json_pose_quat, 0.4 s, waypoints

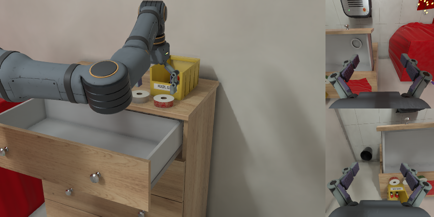R 433 -475 1138, 11 0 -99, 8 100 1, 106. L 402 337 1154, 0 0 -100, 0 100 0, 106. Camera -483 -883 1512, 85 35 -40, 39 -92 2
{"right": {"position": [0.433, -0.475, 1.138], "rotation": [0.055, 0.041, 0.998, 0.002], "gripper": 0.106}, "left": {"position": [0.402, 0.337, 1.154], "rotation": [0.001, 0.000, -1.000, 0.000], "gripper": 0.106}}

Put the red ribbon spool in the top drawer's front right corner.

{"right": {"position": [0.550, -0.531, 1.087], "rotation": [0.195, 0.221, 0.956, 0.009]}}
